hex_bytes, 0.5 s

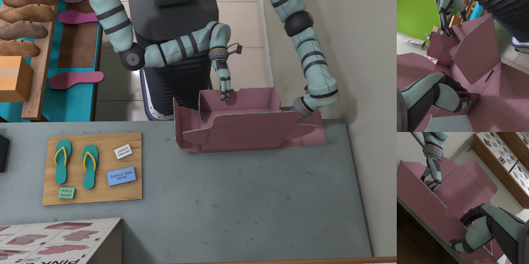R 120 927 466, 4 76 -64, 5 -65 -76, 39, tips 13 14 104, 18 65 105, 3 65 105. L 293 949 349, 3 94 -34, 100 1 10, 0, tips 14 -33 104, 18 -42 105, 5 -43 105. Base. Camera 981, 3 94 34, 100 -4 0

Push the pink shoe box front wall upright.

7FE806800800800800A207FF8448028007BA8028027C9800800800800800800800FFF8018017F48008008007FB7E0813800800800
